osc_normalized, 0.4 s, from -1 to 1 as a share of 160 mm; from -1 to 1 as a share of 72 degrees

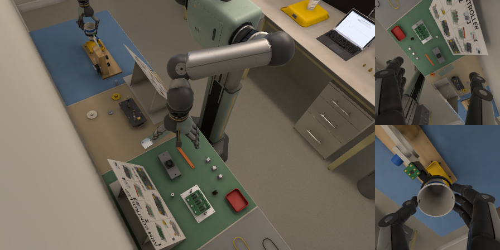R 425 -752 1049, 3 -2 -100, 78 -62 4, 66, tips 0 -45 145, 23 36 146, 0 38 147, -23 36 147. L 559 363 1364, 0 0 -100, 77 -63 0, 126, tips 0 76 145, 23 -74 147, 0 -74 147, -23 -74 147. Base. Camera 848 704 2160, -38 -38 -84, -80 60 8

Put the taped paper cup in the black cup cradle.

[0.002, 0.002, -0.019, 0.000, 0.000, 0.000, -0.08, 0.000, -0.018, 0.003, 0.000, 0.013, -0.001, 0.000, 0.026, 0.002, 0.000, 0.009, 0.000, 0.000, 0.000, 0.000, 0.000, 0.000, 0.000, -1.00, 0.000, 0.000, 0.000, 0.000, 0.000, 0.000, 0.000, 0.000, 0.000, 0.000, 0.000, 0.000, 0.000, 0.000, 0.000]
